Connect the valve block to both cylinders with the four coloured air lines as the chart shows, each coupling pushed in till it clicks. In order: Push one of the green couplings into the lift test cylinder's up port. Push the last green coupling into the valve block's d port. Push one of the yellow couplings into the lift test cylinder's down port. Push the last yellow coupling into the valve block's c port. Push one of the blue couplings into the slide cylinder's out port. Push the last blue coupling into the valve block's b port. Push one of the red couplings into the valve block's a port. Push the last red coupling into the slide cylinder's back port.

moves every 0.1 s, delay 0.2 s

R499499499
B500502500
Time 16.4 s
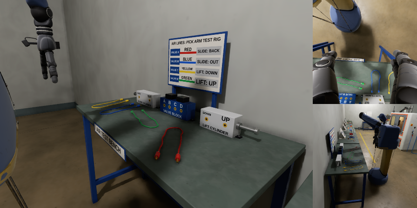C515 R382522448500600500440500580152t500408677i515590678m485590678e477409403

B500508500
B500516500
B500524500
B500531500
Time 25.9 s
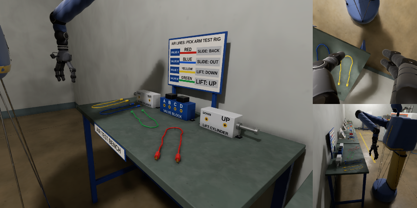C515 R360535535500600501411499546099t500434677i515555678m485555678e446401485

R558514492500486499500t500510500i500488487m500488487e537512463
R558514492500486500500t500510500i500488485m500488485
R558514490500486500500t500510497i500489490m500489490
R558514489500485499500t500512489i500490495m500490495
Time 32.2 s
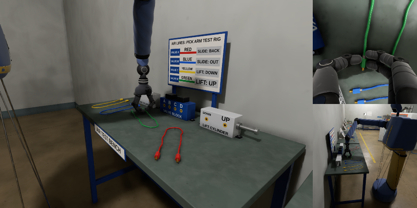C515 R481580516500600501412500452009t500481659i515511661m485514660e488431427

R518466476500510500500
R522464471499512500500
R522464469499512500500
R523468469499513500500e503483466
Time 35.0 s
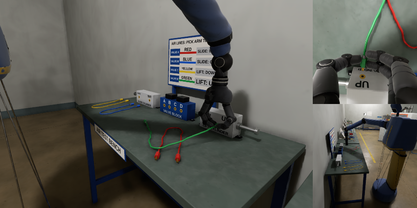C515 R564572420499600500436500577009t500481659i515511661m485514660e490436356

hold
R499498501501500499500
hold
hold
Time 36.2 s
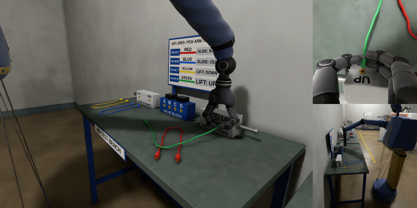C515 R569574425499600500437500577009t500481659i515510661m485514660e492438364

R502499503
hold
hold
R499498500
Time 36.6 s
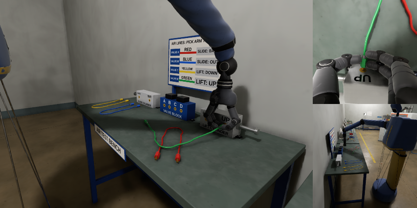C515 R570575426499600500436500577008t500481659i515510661m485514660e492439366

hold
hold
R501498502500499500500
R504498504
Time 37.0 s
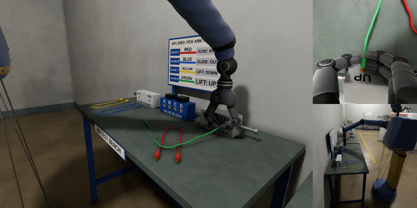C515 R570575426500600500436500577008t500481659i515510661m485514660e492439366

R505498505500499500500
R504498504
R504498504
R504499504
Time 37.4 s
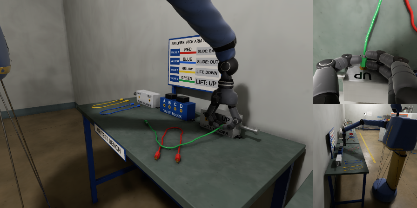C515 R572575427499600500435499576008t500482658i515510661m485514660e493439369

R503499503
R503499503
R503499503
hold
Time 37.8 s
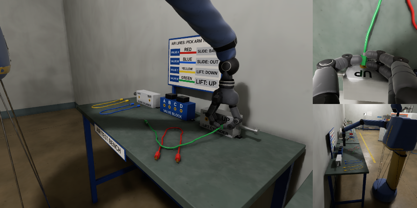C515 R573574428499600500435499576007t500482658i515511661m485514660e493440370

hold
R501499502i500498498m500498499e501500511
R499499500t500499500i500503499m500502500e502501508
Rt500495501i500509499m500507500
R498499500t500494501i500510500m500508500
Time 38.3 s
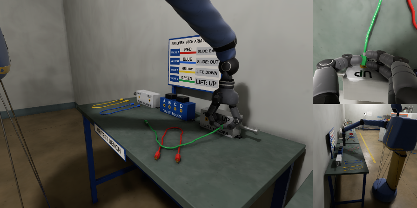C515 R573574428500600500435499576008t500482658i515511660m485514660e493439370

R496498500i500510500m500508501
R495496499500500500500i500505500m500507501
R494496497500499499500m500504501
R493497496m500500501
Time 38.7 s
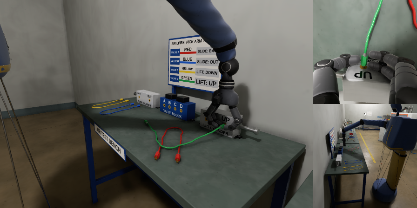C515 R572575428500600500435499576022t500477658i515522660m485522660e493438369

Ri500499500m500498500
hold
hold
hold
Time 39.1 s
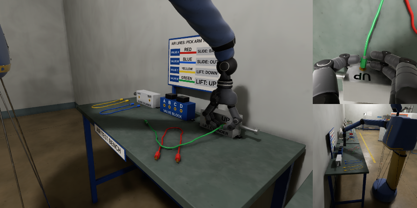C515 R571574427500600501434500575024t500476658i515522660m485523660e492438366

hold
R498497499
hold
hold
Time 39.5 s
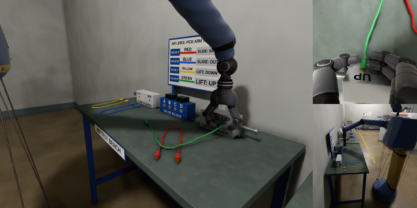C515 R571574426500600500434500575023t500476659i515522660m485522660e492438366

hold
R499498501t500505500i500495500m500495500
hold
R499498501t500504500i500495500m500495500
Rt500503500i500495500m500495500
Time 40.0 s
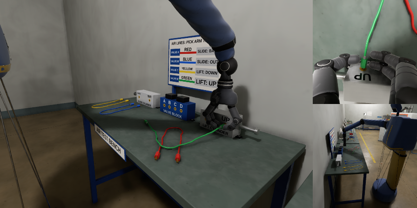C515 R571574427500600501434500575016t500480659i515519660m485519660e492438366

Rt500503500i500495500m500495500
Rt500499500i500495500m500495500
Ri500495500m500500499
Ri500495500m500500499
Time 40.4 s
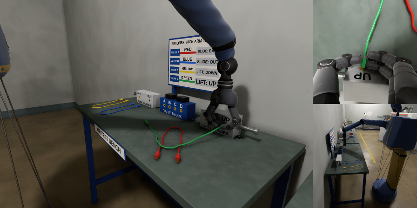C515 R571574427500600501434500575009t500482659i515513660m485515661e492438366

Ri500495500
Ri500495500
Ri500495500
Rt500505498i500497498m500497499
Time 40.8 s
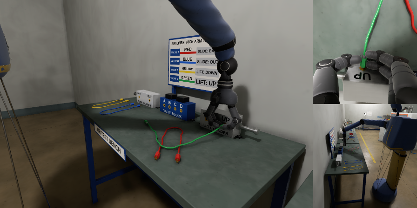C515 R571574427500600500434500575009t500480659i515509661m485515660e492438367

hold
Rt500505498
hold
hold
hold
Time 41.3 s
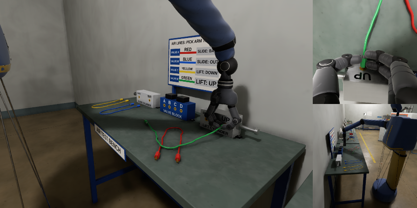C515 R571574427500600501434500575007t500482658i515509661m485513660e492438366

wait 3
R499498500
hold
R500498501
hold
R500498502
R501498502
hold
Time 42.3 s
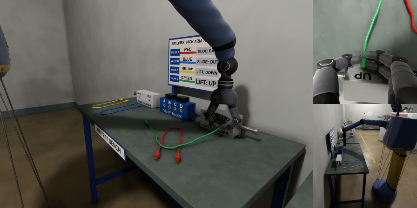C515 R571574427500600500434500576006t500482658i515509661m485513660e492438367

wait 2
R499498501t500503499i500498498m500499499
R498498500t500499500i500504499m500502500
Rt500496500i500510499m500506500
R498498500t500495501i500511500m500507501
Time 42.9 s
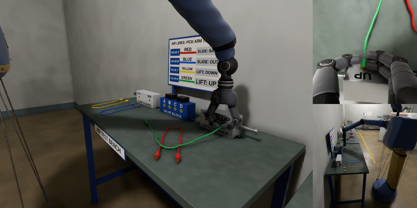C515 R571574427500600501434500576007t500482658i515509660m485514659e492438367

R498499500m500506501
R498500499t500498500
R498501499
R498501500i500501500
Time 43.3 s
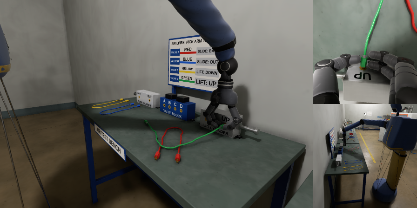C515 R572575427500600500434500575020t500478659i515520660m485521660e492438367

R498500501
hold
hold
hold
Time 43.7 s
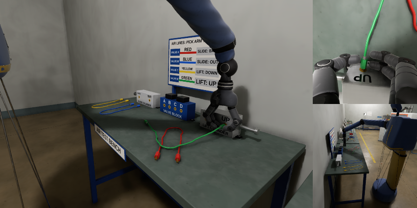C515 R571576427500600500434500575022t500477658i515521660m485521660e492439367

hold
Rt500505500i500495500m500495500
hold
Rt500505500i500495500m500495500
Rt500498500i500495500m500495500
Ri500495500m500499500
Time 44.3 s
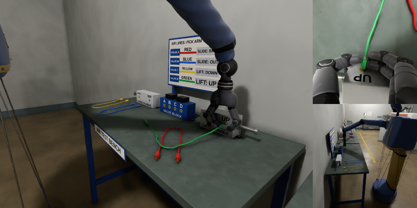C515 R571576427500600501434500575013t500481659i515517660m485517661e492439367

Rt500498500i500495500
Ri500495500
Ri500494499
Ri500494500
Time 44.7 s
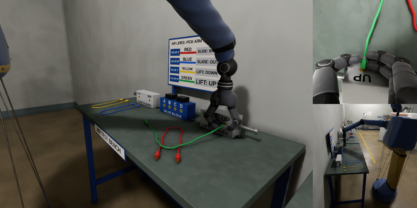C515 R571576427500600500434500575013t500479659i515512661m485516661e492439367

Rt500502499i500499499m500499499
Rt500509496i500495496m500494497
Rt500515492i500490493m500489494
Rt500519489i500485491m500486492
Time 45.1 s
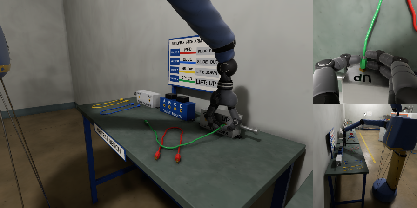C515 R571576427500600500434500576009t500480658i515510660m485515660e492439367

Rt500516492i500487493m500487494
Rt500513493i500488494m500489495
hold
Rt500514493
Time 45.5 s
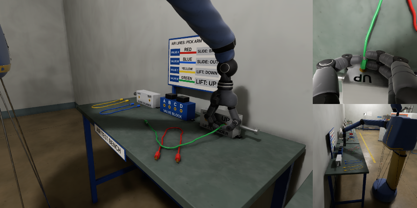C515 R571576427500600500434500576007t500482658i515510660m485514659e492439367

hold
hold
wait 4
R500497502
R502497504
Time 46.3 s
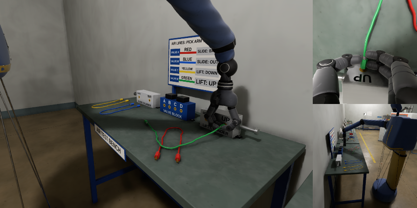C515 R571576427500600500434500576007t500482658i515510660m485514659e492439367

R504497505t500516491i500486493m500487494
R504497506t500518489i500484491m500485493
R505497507t500519488i500483490m500484492
R505497506t500520488m500484492
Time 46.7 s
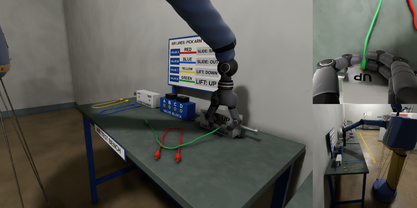C515 R572576427500600500435500576007t500482659i515510660m485514659e492439368

Rm500484492
R503497504
hold
hold
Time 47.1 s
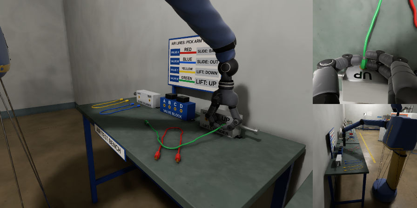C515 R573576428500600500435500576006t500482659i515509660m485513659e493439370

R501497503t500518489i500486492m500486493
R499497501t500508494i500498496m500496497
Rt500496499i500511500m500508500
Rt500491501i500515500m500512501
Rt500490502i500515501m500512502
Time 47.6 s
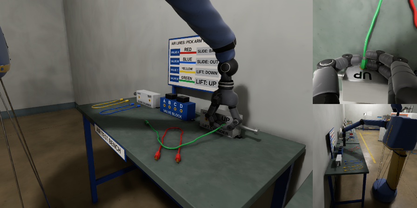C515 R573576428501600501435500576008t500482659i515511659m485514659e493439369

Rt500494500i500508500m500511501
R497493501i500503500m500508501
R495488500t500501499
R490479496
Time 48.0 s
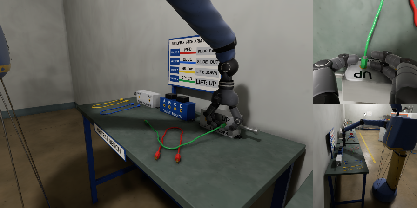C515 R573575428500600501434500575031t500472659i515526660m485527660e493439368

R484473492500499500500i500499500m500498500
R473474495500494500500m500496500e496483478
R461479503500487501500
R451489516500480501500
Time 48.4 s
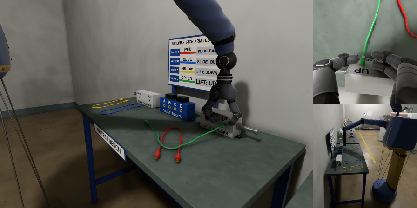C515 R568566426501600501433500574031t500473659i515525660m485529660e491432358

R446498526500474501500m500499500
R443502532499471501500e501495506
R443503534499471501500e502493510
R444502533500471501500e502496511
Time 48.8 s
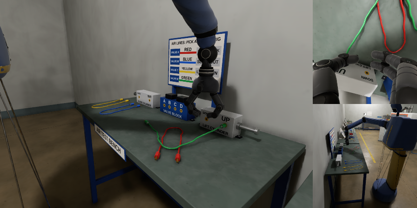C515 R543563436501600501410501543029t500474659i515525660m485526660e490427354

R446501532501470501500e503501514
R446503531500470501500e504509513
R445503531500471501500e504511514
R444504531500471501500e504506518
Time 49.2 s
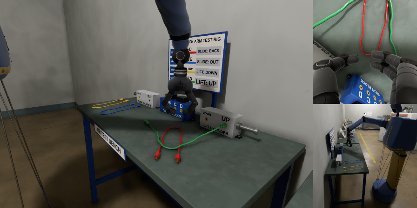C515 R519565450501600500400501498029t500474659i515525660m485526660e490426358

R445502531500471501500e504500524
R452505527500475501500e504501525
R462512522500481501500e504507524
R476519513501489501500e503511516
